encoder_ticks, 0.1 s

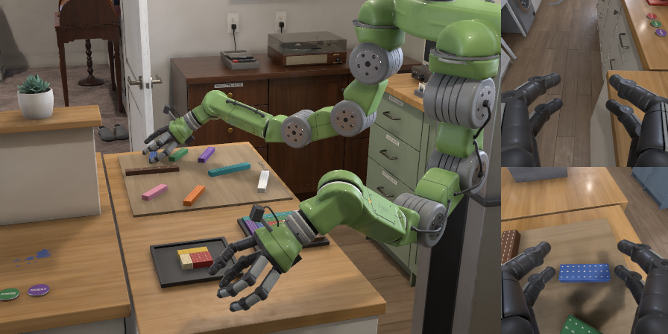R joints 48 19 36 46 54 -68 64, 636 -620 939, 81 -15 -57, -18 -98 1, 81, tips 18 -49 147, 18 48 146, -18 48 147, -18 -48 147. L joints 30 -11 64 71 51 -88 90, 632 397 1037, 82 0 -58, 0 -100 0, 58, tips 18 37 147, 18 -37 147, -18 -37 147, -18 38 147. Torso joints 698. Base. Camera 855 1367 1641, -25 -90 -36, -96 27 0
2589,2265,2463,2570,2663,1276,2777,81,18,-49,147,18,48,146,-18,48,147,-18,-48,147,2391,1922,2773,2851,2627,1049,3070,58,18,37,147,18,-37,147,-18,-37,147,-18,38,147,698,0,0,2048

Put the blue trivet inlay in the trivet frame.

2588,2265,2459,2569,2663,1281,2773,81,18,-49,147,18,49,146,-18,49,147,-18,-48,147,2391,1922,2773,2851,2627,1049,3070,58,18,37,147,18,-37,147,-18,-36,146,-18,38,147,698,0,0,2048
